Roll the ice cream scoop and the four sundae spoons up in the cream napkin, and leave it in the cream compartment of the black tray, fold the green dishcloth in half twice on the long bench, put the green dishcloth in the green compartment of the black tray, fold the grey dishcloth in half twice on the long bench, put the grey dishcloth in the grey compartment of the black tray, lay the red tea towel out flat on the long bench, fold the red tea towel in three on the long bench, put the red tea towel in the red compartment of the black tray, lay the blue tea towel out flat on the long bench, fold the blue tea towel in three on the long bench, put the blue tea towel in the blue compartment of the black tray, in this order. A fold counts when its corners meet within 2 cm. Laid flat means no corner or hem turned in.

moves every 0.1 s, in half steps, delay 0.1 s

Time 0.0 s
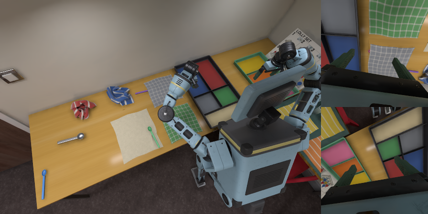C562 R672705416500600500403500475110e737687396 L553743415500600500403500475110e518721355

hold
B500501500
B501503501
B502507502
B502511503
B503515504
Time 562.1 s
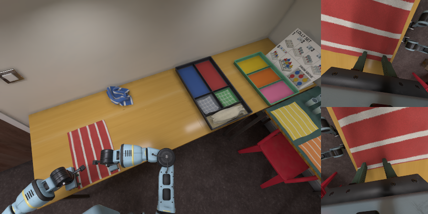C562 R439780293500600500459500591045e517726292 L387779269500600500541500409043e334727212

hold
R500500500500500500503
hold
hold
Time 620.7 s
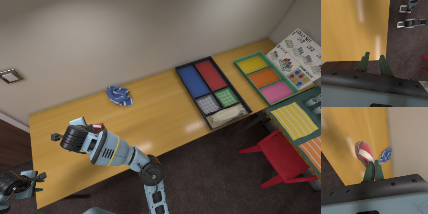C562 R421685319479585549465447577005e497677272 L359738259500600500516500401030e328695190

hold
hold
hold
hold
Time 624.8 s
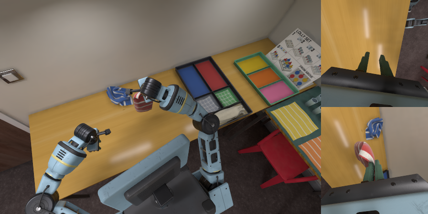C562 R486686373479585549465447577005e562677326 L424738313500600500516500401030e393695243

B511460501
B511459501
B511459500
B511459500
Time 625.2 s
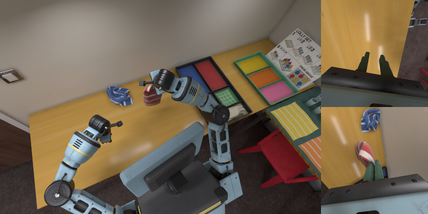C562 R500685384478585549465447577005e576677338 L438738324500600500517500401030e407695255

B511459500
B511459500
B511459500
B511459500
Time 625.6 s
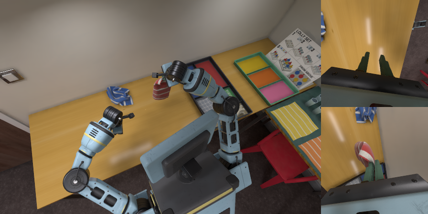C562 R514685396478585549465447577005e590677349 L452738336500600500517500401030e421695267

B510459501
B510459501
B511459500
B511460500
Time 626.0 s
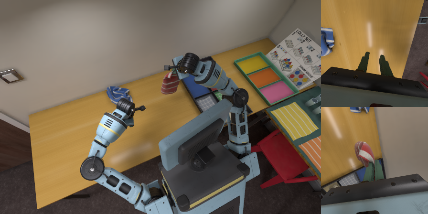C562 R528685408478585548465447577005e604677361 L466738347500600500517500401030e435695278

B511460500
B510461500
B510461500
B510462500
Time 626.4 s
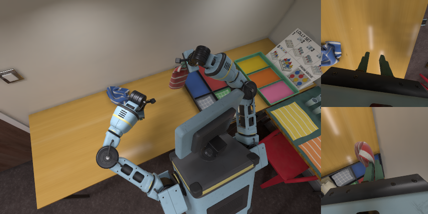C562 R542686419478585548465447577005e618677373 L480738359500600500517500401030e449695290

B510462501
B510463501
B510464500
B509465500
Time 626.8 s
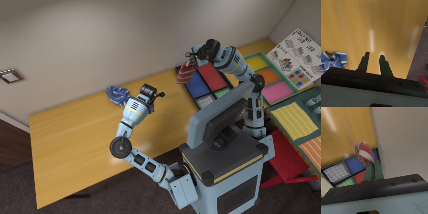C562 R555686430478585548465447577005e631677384 L493738370500600500517500401030e462695300

B509465500
B509466500
B509467500
B508469500
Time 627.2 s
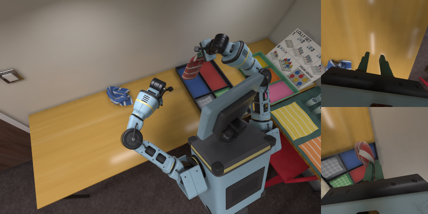C562 R567685440478585548465447577005e643677394 L506738380500600500517500401030e475695310

B508470500
B508470500
B508471501
B507473501
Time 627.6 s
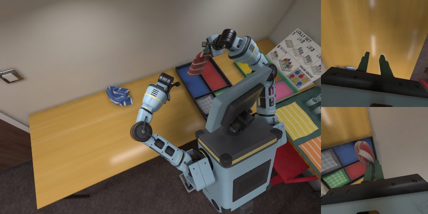C562 R578685449478585549465447577005e654677403 L516738389500600500517500401030e485695319

B507474500
B506475500
B506477500
B506478500
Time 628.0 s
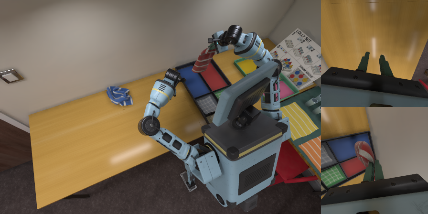C562 R587685457478585548464447577005e663677410 L525738396500600500517500401030e494695327

B506479500
B505481500
B504482500
B504483500
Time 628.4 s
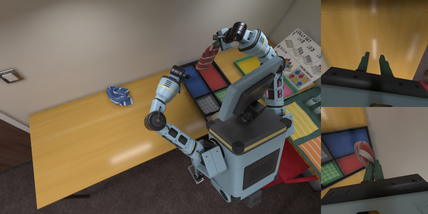C562 R594686463478585548465447577005e670677416 L532738403500600500517500401030e502695333

B504485500
B504487500
B503488500
B503490500
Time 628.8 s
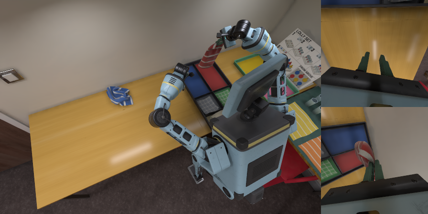C562 R600686467478585548465447577005e676677421 L538738407500600500517500401030e507695337

B502491500
B502493500
B502494500
B501496500
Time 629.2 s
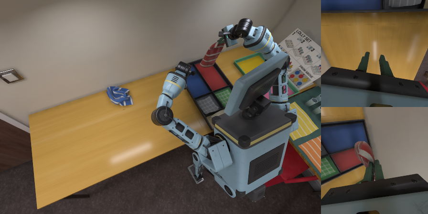C562 R603686470478585548465447577005e679677423 L541738409500600500517500401030e510695340

hold
hold
hold
hold
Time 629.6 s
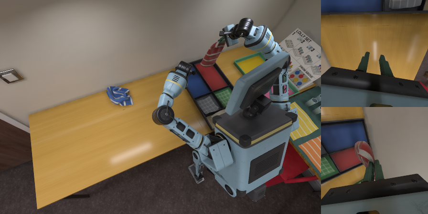C562 R604685470478585548465447577005e680677424 L542738410500600500517500401030e511695340

hold
hold
hold
hold
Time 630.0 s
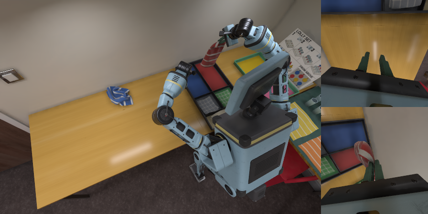C562 R603685470478585548465447577005e679677424 L542738410500600500517500401030e511695340

hold
hold
hold
hold
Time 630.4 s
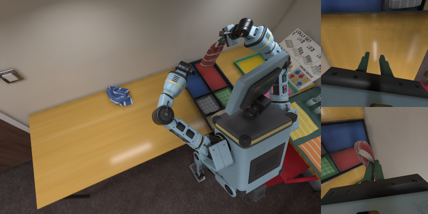C562 R603685470478585548465447577005e680677424 L542738410500600500517500401030e511695340

hold
R503506510
R504514523502500501500
R507522537504500501500
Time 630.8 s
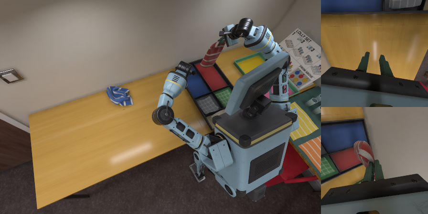C562 R604686471478585548464447577005e680677424 L542738410500600500517500401030e511695340

R509524544506500502500
R510528547506500502500
R510530547506500502500
R508526546505500504500
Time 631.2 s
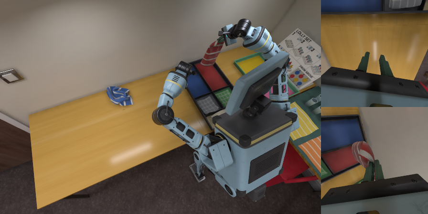C562 R605691480477583551465444575005e682681428 L542738410500600500517500401030e511695340

R508524546505500504500
R512524547506502502500
R512526546506502502500
R511522539506500502500
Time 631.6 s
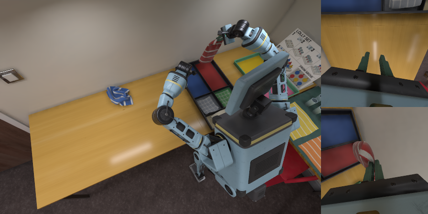C562 R607697490476580554467440573005e684685431 L542738410500600500517500401030e511695340

R508516529
R503508514
R500500504
hold
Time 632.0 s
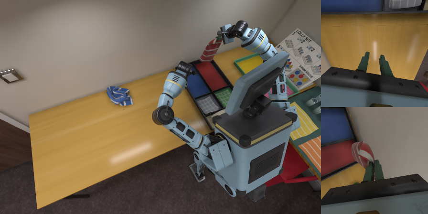C562 R609701497475579556468439572005e685688432 L542738410500600500517500401030e511695340

hold
hold
hold
hold
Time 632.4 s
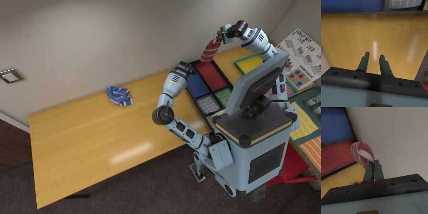C562 R609700497475579556468438572005e685688432 L542738410500600500517500401030e511695340

hold
hold
hold
hold
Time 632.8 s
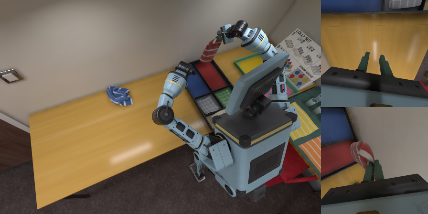C562 R609700497475579556468438572005e685688432 L542738410500600500517500401030e511695340

hold
hold
hold
hold
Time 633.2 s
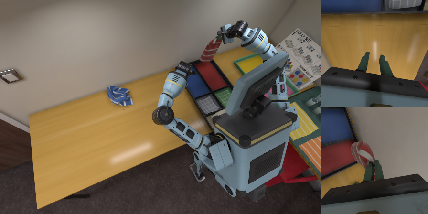C562 R609700497475579556468438572005e685688432 L542738410500600500517500401030e511695340

hold
hold
hold
hold
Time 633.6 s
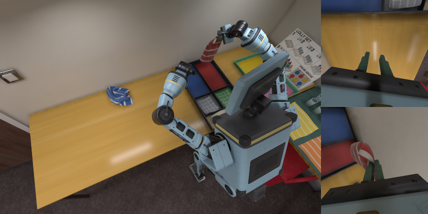C562 R609700497475579556468438572005e685688432 L542738410500600500517500401030e511695340

hold
hold
hold
hold
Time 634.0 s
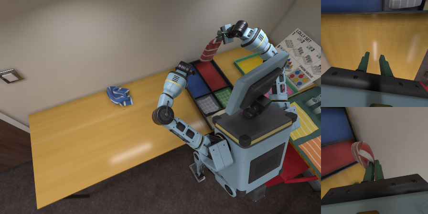C562 R609700497475579556468438572005e685688432 L542738410500600500517500401030e511695340

hold
hold
hold
hold
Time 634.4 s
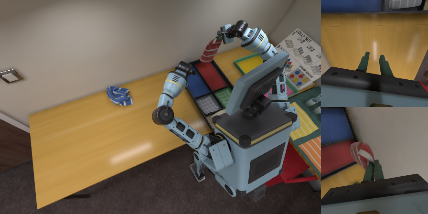C562 R609700497475579556468438572005e685688432 L542738410500600500517500401030e511695340

hold
hold
hold
hold
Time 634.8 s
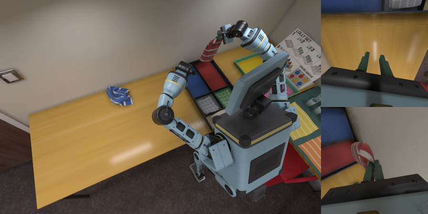C562 R609700497475579556468438572005e685688432 L542738410500600500517500401030e511695340

hold
R500508500
R497516501
R499524504
R500530504
R502532505
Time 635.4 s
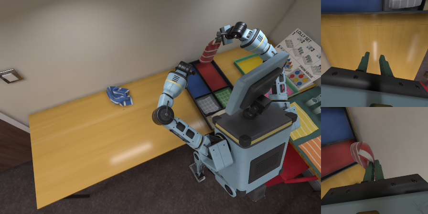C562 R609703497475579556468438572005e686690433 L542738410500600500517500401030e511695340

R502530507
R499528508
R496528509
R492524516
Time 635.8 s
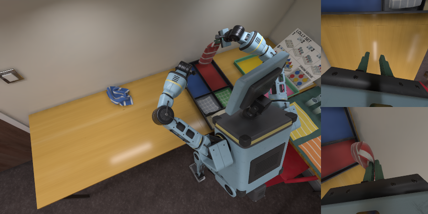C562 R609710498475579556468438572005e688693435 L542738410500600500517500401030e511695340

R489520522
R490520520502500501500
R495522513
R501524498
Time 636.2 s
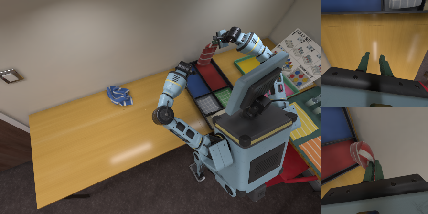C562 R607715502475579556468438572005e685695436 L542738410500600500517500401030e511695340

R506524485
R508524479
R508524479
R508524479
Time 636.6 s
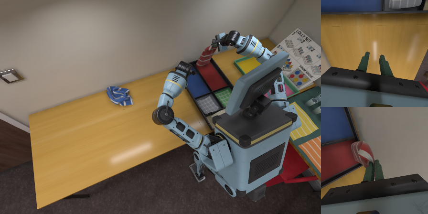C562 R608720500475578557468438571005e689697437 L542738410500600500517500401030e511695340

R508524479498500499500
R510522480
R511522478496500499500
R511524478e517500500
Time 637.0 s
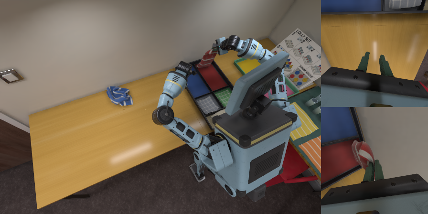C562 R610725496475579556468438572005e694699438 L542738410500600500517500401030e511695340

R508524479
R508522479498500499500
R509522478496500499500
R511522478
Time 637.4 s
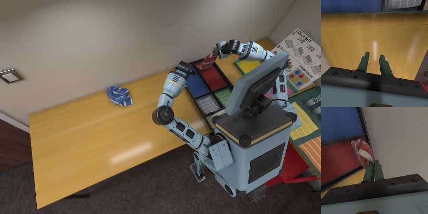C562 R612730491475580555467440573005e698700438 L542738410500600500517500401030e511695340

R512522481498500499500
R510522480496500499500
R510524480
R510524480496500499500
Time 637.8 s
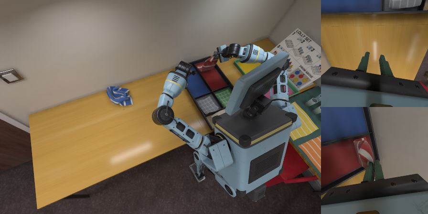C562 R614735486476581554467441574005e701701438 L542738410500600500517500401030e511695340

R510524480
R510526480496500499500
R511526478
R509524478496500499500
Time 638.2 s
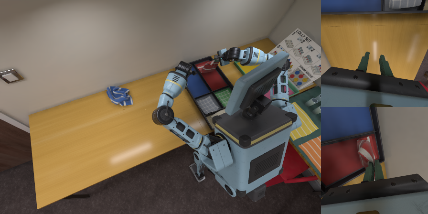C562 R616741482477582552466443575005e704703439 L542738410500600500517500401030e511695340

R508524479496500499500
R507526481496500499500
R509524482496500499500
R508520486
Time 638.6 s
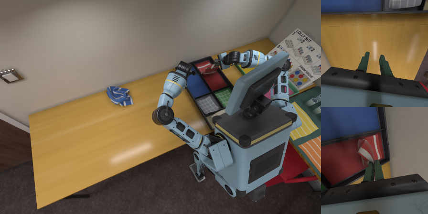C562 R618746478477584550466445576005e706705439 L542738410500600500517500401030e511695340

R504514489498500499500
R503508493
hold
hold
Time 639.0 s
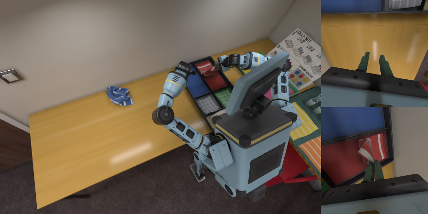C562 R619749475478584549466446577005e708706439 L542738410500600500517500401030e511695340

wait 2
R501504496
R504510491498500499500e501494498
R506516485
R508518479498500499500
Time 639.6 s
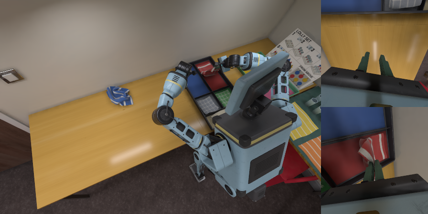C562 R620751474478585548465447577005e708706439 L542738410500600500517500401030e511695340

R509522478496500499500
R508522479496500499500
R507522481497500497500
R509522482496500499500
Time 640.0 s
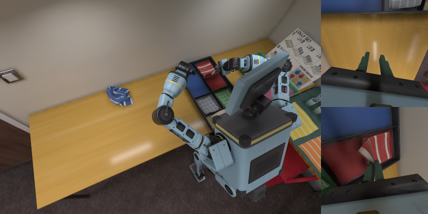C562 R621755470479586547465449578005e710707439 L542738410500600500517500401030e511695340

R510524480496500499500
R510524480496500499500
R510524480496500499500
R508524479496500499500
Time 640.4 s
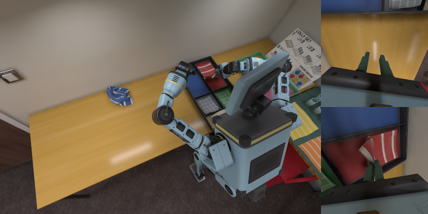C562 R623760466480587545465451580005e711709439 L542738410500600500517500401030e511695340

R508524479496500499500
R510526480496500499500
R510526480494500498500
R510524480
